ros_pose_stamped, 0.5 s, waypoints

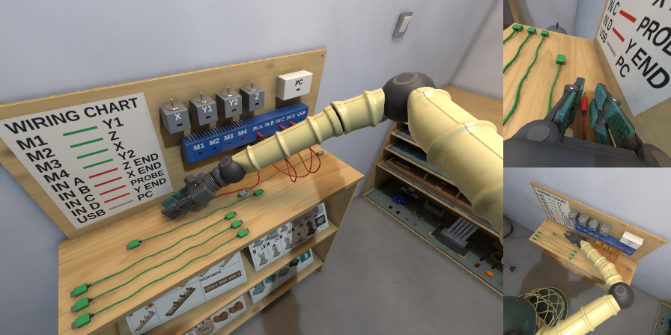R 799 50 832, 24 84 -49, 96 -28 0, 21. Camera 278 96 1387, 64 -42 -64, -55 -84 1
pose: {position: {x: 0.7987, y: 0.0503, z: 0.8323}, orientation: {x: -0.689, y: -0.520, z: -0.404, w: 0.303}}
gripper: {position: 0.0208}

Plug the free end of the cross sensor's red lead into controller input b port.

pose: {position: {x: 0.7978, y: 0.0471, z: 0.8312}, orientation: {x: -0.668, y: -0.505, z: -0.438, w: 0.327}}
